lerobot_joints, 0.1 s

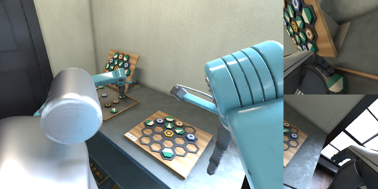R joints 155 59 -65 107 99 -115 50, 482 -297 296, 0 0 -100, 100 0 0, 96, tips 15 -12 123, 21 106 124, 4 106 125. L joints 116 65 -78 89 52 -101 85, 641 510 30, 0 0 -100, -36 -93 0, 51, tips 15 -14 124, 21 -80 125, 4 -80 125. Torso joints 31. Base. Camera 199 -374 550, 51 73 -46, 83 -56 3
{"right_j1.pos": 154.6, "right_j2.pos": 59.2, "right_j3.pos": -64.5, "right_j4.pos": 107.1, "right_j5.pos": 99.3, "right_j6.pos": -115.3, "right_j7.pos": 50.2, "right_grip.pos": 100, "right_thumb_x.pos": 15.1, "right_thumb_y.pos": -11.9, "right_thumb_z.pos": 123.1, "right_index_x.pos": 21.2, "right_index_y.pos": 105.6, "right_index_z.pos": 124.3, "right_middle_x.pos": 4.1, "right_middle_y.pos": 106.2, "right_middle_z.pos": 125.3, "left_j1.pos": 115.7, "left_j2.pos": 65.1, "left_j3.pos": -78.0, "left_j4.pos": 89.1, "left_j5.pos": 51.8, "left_j6.pos": -100.9, "left_j7.pos": 85.2, "left_grip.pos": 53, "left_thumb_x.pos": 15.2, "left_thumb_y.pos": -13.9, "left_thumb_z.pos": 124.4, "left_index_x.pos": 21.1, "left_index_y.pos": -79.8, "left_index_z.pos": 125.4, "left_middle_x.pos": 4.2, "left_middle_y.pos": -79.7, "left_middle_z.pos": 125.5, "t1.pos": 30.7, "forward.pos": 0.0, "left.pos": 0.0, "turn_left.pos": 0.0}

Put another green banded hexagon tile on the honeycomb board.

{"right_j1.pos": 154.6, "right_j2.pos": 59.2, "right_j3.pos": -64.5, "right_j4.pos": 107.1, "right_j5.pos": 99.3, "right_j6.pos": -115.3, "right_j7.pos": 50.2, "right_grip.pos": 100, "right_thumb_x.pos": 15.0, "right_thumb_y.pos": -11.9, "right_thumb_z.pos": 123.1, "right_index_x.pos": 21.2, "right_index_y.pos": 105.6, "right_index_z.pos": 124.3, "right_middle_x.pos": 4.0, "right_middle_y.pos": 106.1, "right_middle_z.pos": 125.3, "left_j1.pos": 115.1, "left_j2.pos": 65.3, "left_j3.pos": -78.1, "left_j4.pos": 89.4, "left_j5.pos": 51.7, "left_j6.pos": -100.5, "left_j7.pos": 85.6, "left_grip.pos": 53, "left_thumb_x.pos": 15.6, "left_thumb_y.pos": -14.1, "left_thumb_z.pos": 124.4, "left_index_x.pos": 21.1, "left_index_y.pos": -80.1, "left_index_z.pos": 125.4, "left_middle_x.pos": 4.2, "left_middle_y.pos": -79.8, "left_middle_z.pos": 125.5, "t1.pos": 30.7, "forward.pos": 0.0, "left.pos": 0.1, "turn_left.pos": 0.0}
